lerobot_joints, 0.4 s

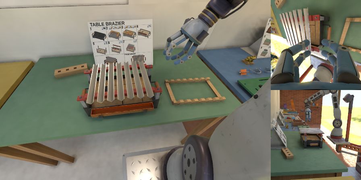R joints 23 6 117 31 73 53, 689 -28 247, 0 54 -84, 1 -84 -54, 32, tips 18 -24 146, 18 24 147, -18 24 147, -18 -24 147. Torso joints 355. Base. Camera 308 179 503, 65 -9 -76, -14 -99 0
{"j1.pos": 22.9, "j2.pos": 6.1, "j3.pos": 117.4, "j4.pos": 31.5, "j5.pos": 73.1, "j6.pos": 52.9, "grip.pos": 25, "thumb_x.pos": 18.4, "thumb_y.pos": -24.1, "thumb_z.pos": 146.5, "index_x.pos": 18.4, "index_y.pos": 24.0, "index_z.pos": 146.9, "middle_x.pos": -18.4, "middle_y.pos": 23.8, "middle_z.pos": 146.5, "ring_x.pos": -18.4, "ring_y.pos": -23.9, "ring_z.pos": 147.0, "t1.pos": 355.0, "forward.pos": 0.0, "left.pos": 0.0, "turn_left.pos": 0.0}

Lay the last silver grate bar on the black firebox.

{"j1.pos": 24.6, "j2.pos": 4.4, "j3.pos": 112.4, "j4.pos": 25.3, "j5.pos": 76.8, "j6.pos": 56.3, "grip.pos": 33, "thumb_x.pos": 18.4, "thumb_y.pos": -30.0, "thumb_z.pos": 146.5, "index_x.pos": 18.4, "index_y.pos": 30.1, "index_z.pos": 147.0, "middle_x.pos": -18.4, "middle_y.pos": 29.9, "middle_z.pos": 146.6, "ring_x.pos": -18.4, "ring_y.pos": -30.0, "ring_z.pos": 147.1, "t1.pos": 355.0, "forward.pos": 0.0, "left.pos": 0.1, "turn_left.pos": 0.0}
